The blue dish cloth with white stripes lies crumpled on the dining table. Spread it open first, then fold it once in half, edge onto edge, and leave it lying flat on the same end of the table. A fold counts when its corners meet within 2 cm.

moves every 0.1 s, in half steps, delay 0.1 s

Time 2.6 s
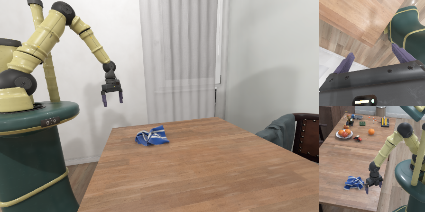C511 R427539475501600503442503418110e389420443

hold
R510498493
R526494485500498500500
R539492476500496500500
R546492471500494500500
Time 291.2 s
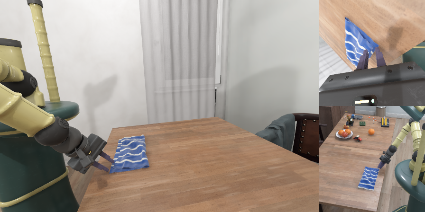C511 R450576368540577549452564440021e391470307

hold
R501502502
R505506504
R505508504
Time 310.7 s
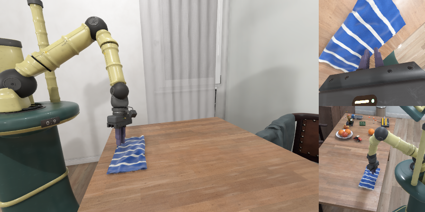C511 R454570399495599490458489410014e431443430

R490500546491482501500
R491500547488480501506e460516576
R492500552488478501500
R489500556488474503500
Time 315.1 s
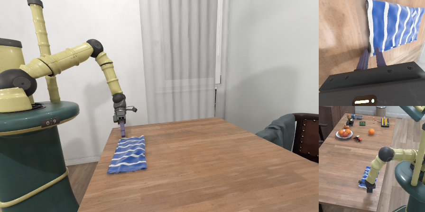C511 R446579441513586451525450417021e410456466

R498504494
R502504492
R502502489
R504500488
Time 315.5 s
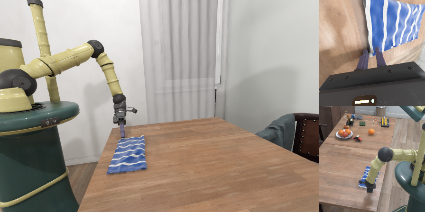C511 R445580440512586451522450417021e411457466

R503498491497500499500
R501498494494500499500
R501496497491500497500
R501494497487500495500
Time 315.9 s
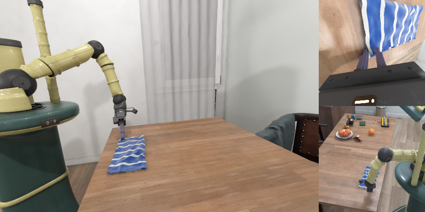C511 R446580437512585449522447418021e411458467

R501494497485500496500
R501494497488500496500
R499492498488500496500
R500492500489500498500
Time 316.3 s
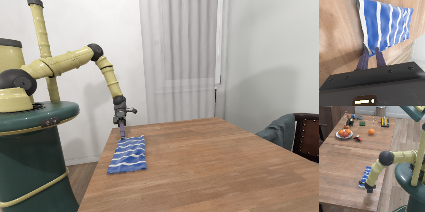C511 R446579437515579440520439424021e408461470

R499496503494500499500
R500500500
hold
hold
R501502497
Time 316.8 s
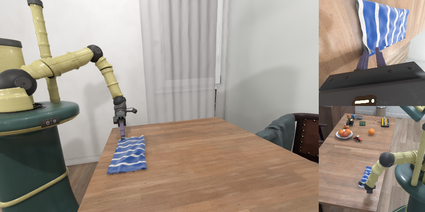C511 R446578437515577437520436426021e406462472

R501504494
R501504494
R502504496
R501504494
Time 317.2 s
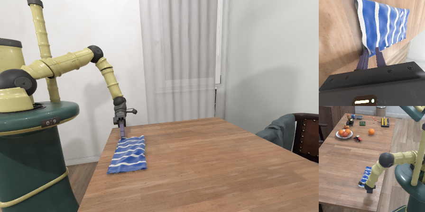C511 R446579436515576437520436426021e407463472

R501504494500500500496
R499502498
R499502503500500500493
R499504506
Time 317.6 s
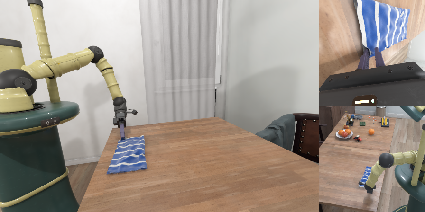C511 R446580436515577437520436426011e407464472

R498504504500500500497
R498504504
R498502504500500500497
R499502503
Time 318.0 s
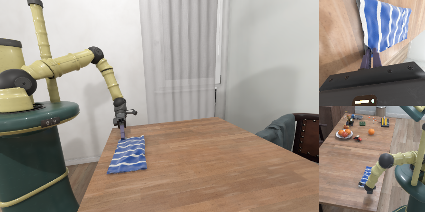C511 R446581437515576437520436426002e407465473

R499502503
R499502503
R499502503
R499502503
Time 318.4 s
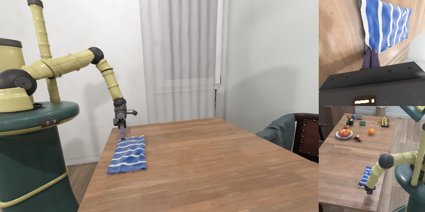C511 R446581437515576437520436426002e407465473

hold
hold
hold
R500494500499498503500
R502488499498494504500
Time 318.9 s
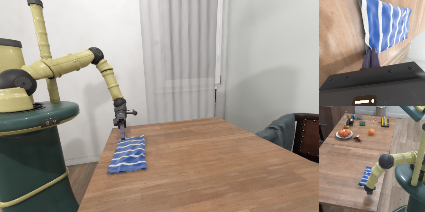C511 R446581437515576437520435426002e407465473

R502484496499492506500
R501482497499492506500
R502480496497492507500
R502478496497492509500
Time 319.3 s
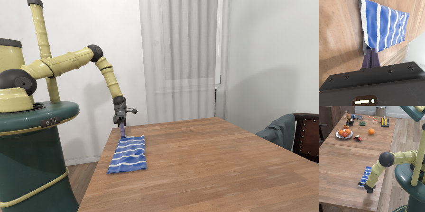C511 R446578437516576437526436428002e407462472

R505478497497490509500
R507478496498490508500
R505478494498490508500
R507476493497490509500
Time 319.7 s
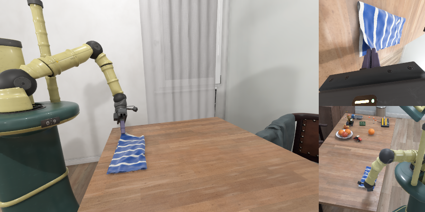C511 R447573436515576437537437432002e408458469

R509478492497488509500
R509478492497488509500
R510476490495488511500
R512476489496488512500
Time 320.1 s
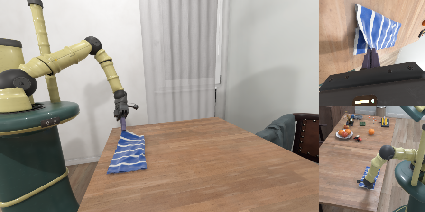C511 R449568434515576437547438437002e409453465

R512476489498488511500
R511474488498488508500
R512472489497490507500
R511474488497492507500
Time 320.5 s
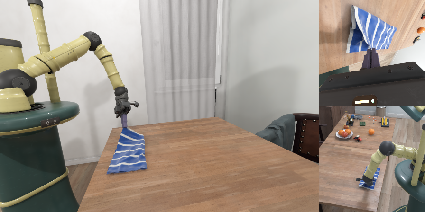C511 R451564432515576437556441442002e410448460

R508482490497494507500
R499492496
R489504502498502497500
R483514507499508491500
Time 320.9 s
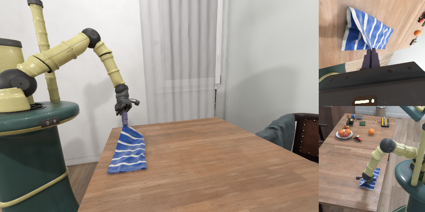C511 R452560430514576436561442445002e411445457

R480520509499510491500
R478522510499508491500
R478522510500508490500
R480520509500510490500
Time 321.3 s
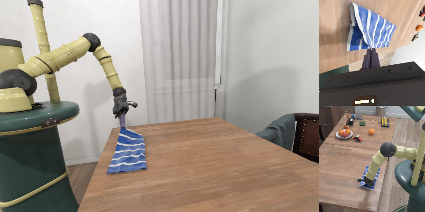C511 R448565432516574434553438443002e408449463

R486520507500512490500
R487520506500510490500
R485520506503510491500
R486520505503510491500
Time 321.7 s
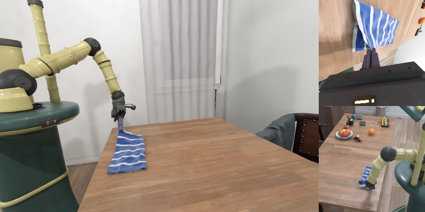C511 R445569434516573433544434438002e406454468

R489520505502510489500
R490520507500510490500
R492518506502510492500
R493518504503510491500
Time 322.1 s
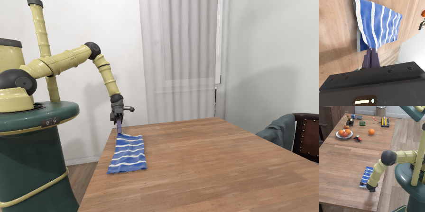C511 R442574435516572433533432435002e404458472

R493516504503510491500
R492516506503510491500
R493514504503510491500
R495512503502508492500
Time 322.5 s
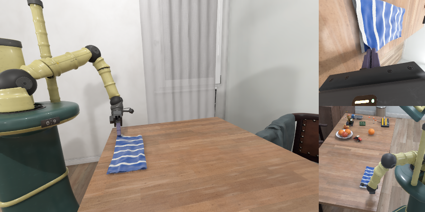C511 R441577436516573433523432431002e402462474

R498508501
R500502500502502499500
hold
hold
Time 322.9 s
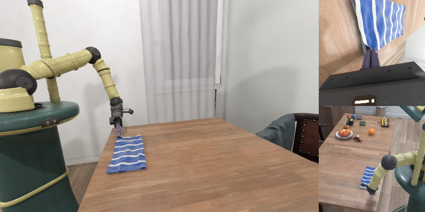C511 R441578437516573434519432430002e401464475

hold
R497504499
R497506499
R497508499
R497508499
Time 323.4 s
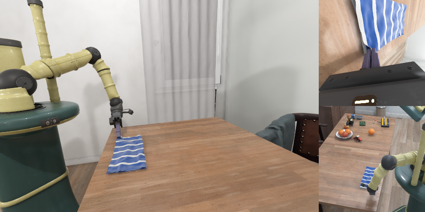C511 R440579436516573434519432430002e402464476

R497508499
R498508501
hold
hold
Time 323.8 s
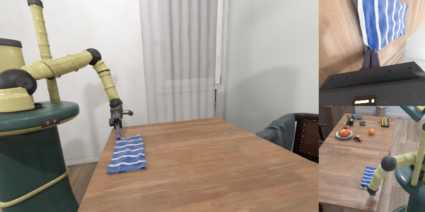C511 R440581436516573434519432430002e402466476

hold
R501498497500500500506
R501496494500500500510
R501494494
R502496496500500500504
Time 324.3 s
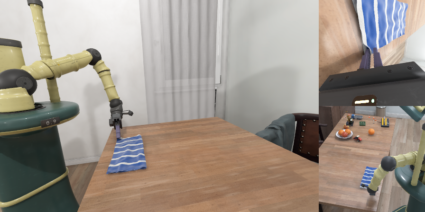C511 R440581436516573434519432430012e402466476

R502496496
R501496497
R498492501
R497490507
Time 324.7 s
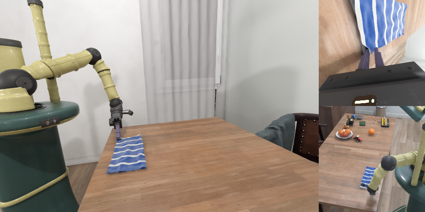C511 R440580435516573434519432430016e402465476

R497488509
R496488512
R495486513
R495484513
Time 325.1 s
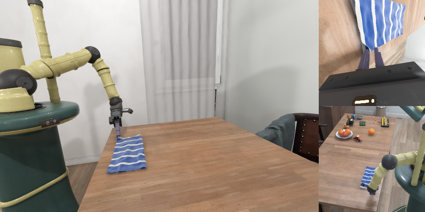C511 R440578437516573434519432430016e401463475

R500486510507500503500
R503490505515500504503
R504492502518500505503
R504492502521500505495
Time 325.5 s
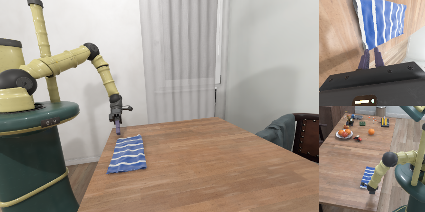C511 R440575439515577438520436426016e401458473

R507494503523500506500
R507496500524500508500
R506496498526500509500
R504498495527500508497
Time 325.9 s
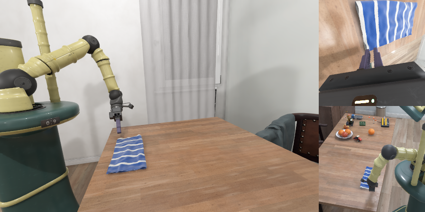C511 R441573440512587451522450416011e406450465

R505500494526500506506
R504500492526500506500
R504500492524500508500
R505500489522500507500
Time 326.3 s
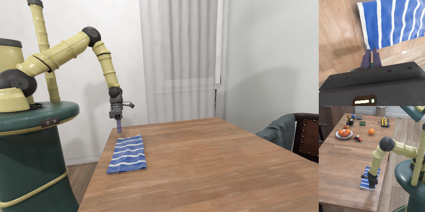C511 R442573438508594467524466409007e414443454

R503500491519500506500
R502500492516500506503
R501500494512500504503
R502498499506500501496
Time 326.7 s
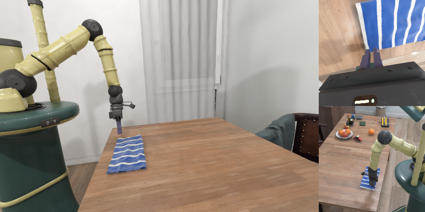C511 R443573436503599484526484405010e421440442

R500498500500500500500
hold
hold
hold
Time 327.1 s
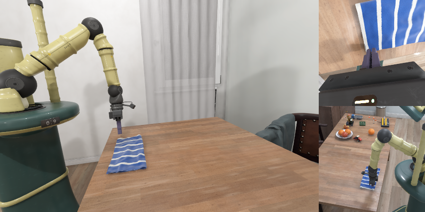C511 R443572436503599486526486404003e422439440

R512496504503504501508
R524494508506506501518
R536492510508508502500
R538492513511508502511
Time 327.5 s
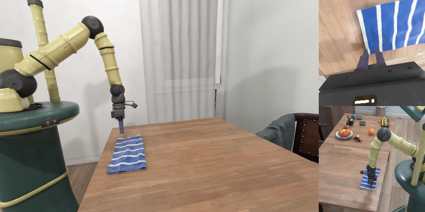C511 R447572437502599488523488403021e424439436

R541490514511510502500
R542490512511510502510
R545490513511510502500
R542490512509508503508
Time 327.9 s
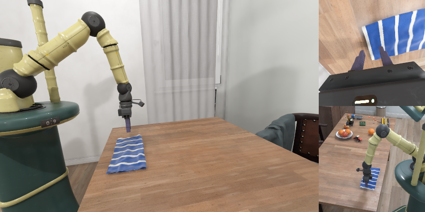C511 R456569439500600497516497401042e430439426

R537492511508508502500
R530494509507506500500
R516496506506504501500
hold
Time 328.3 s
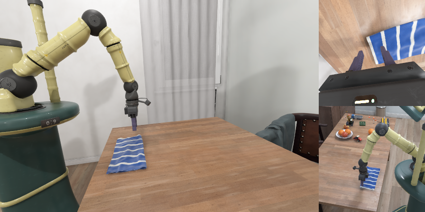C511 R464568441499600502511503401050e434441418

hold
hold
hold
R505504494500498500503
R511508488500494500497
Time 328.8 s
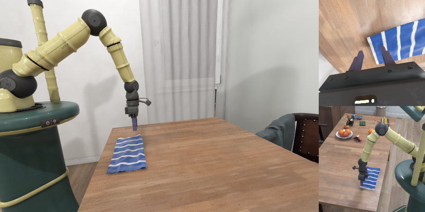C511 R464568441499600503510503401050e434441417

R516512484500492500500
R518514483500492500500
R514518485500492500500
R513520487500490500495
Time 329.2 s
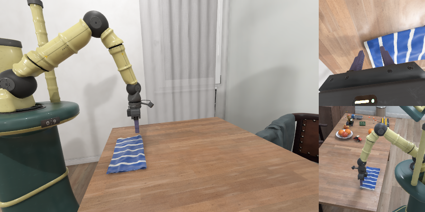C511 R467571437498600503516503401047e437444414

R510520490499490498500
R507522493499490498500
R502522496500494500500
R502520499
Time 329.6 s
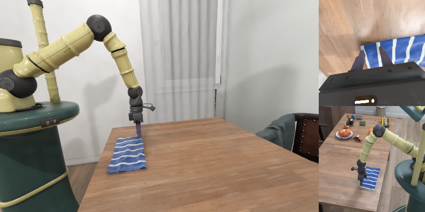C511 R469576436499600502523503403042e440448413

R500520500
R498518501
R500510500
hold
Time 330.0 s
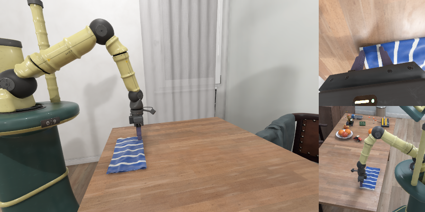C511 R469580436498600503523503403042e442451414

R500498500500498500500
hold
hold
R500500500
R500504500
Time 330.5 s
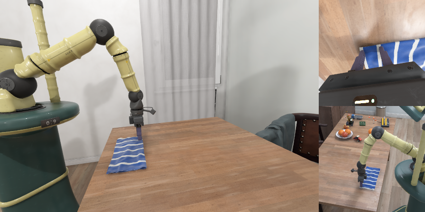C511 R469580436498600503524503403042e442451414

R499508498
R499510498
R500508500
R500508500
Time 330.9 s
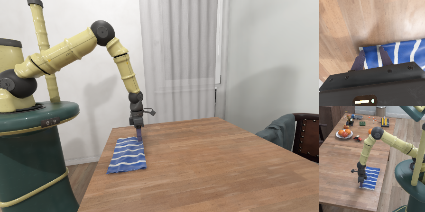C511 R469581435498600503524503403042e442452415

R500508500
R500500500
hold
hold
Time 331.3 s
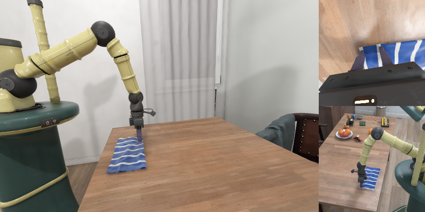C511 R469582436498600503524503403042e443453415

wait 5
R500502500
R500504500
hold
hold
hold
hold
R500506500
hold
hold
R500488500
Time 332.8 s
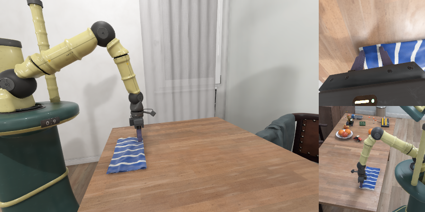C511 R469582436498600503524503403042e443453415

R497470499500500500506
R500456500
R500448500500502500506
R500444500500506500500
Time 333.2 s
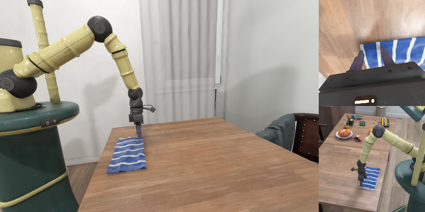C511 R469575435498600503524503403054e441449413

R498444497500508500508
R493442490500512500500
R488444486500514500507
R486444483500516500500
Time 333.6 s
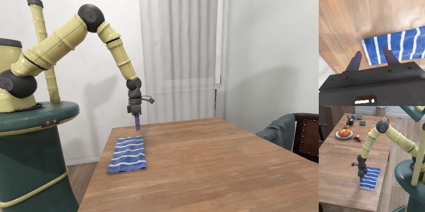C511 R468563434499600503517503401069e435440410

R483446478498516501506
R480450475498514501500
R481454472499512498505
R481462472500512500500
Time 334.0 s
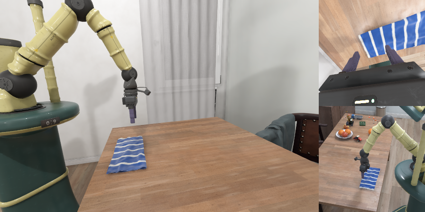C511 R464551429499600503506503400080e427430406

R483468475500510500500
R491480487500506500500
hold
R500500500
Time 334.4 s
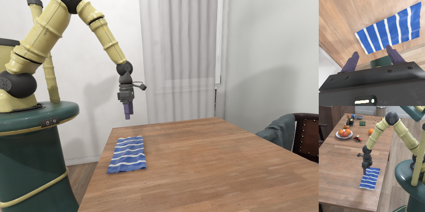C511 R461546425500600503500503400080e421424403

hold
hold
hold
hold
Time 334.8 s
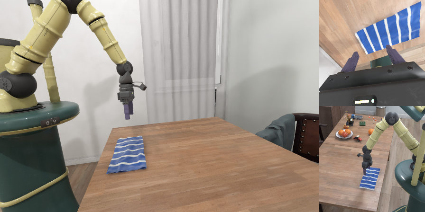C511 R461546425500600503500503400080e421424403

hold
hold
hold
hold
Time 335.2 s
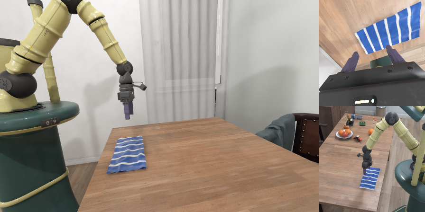C511 R461546425500600503500503400080e421424403

done
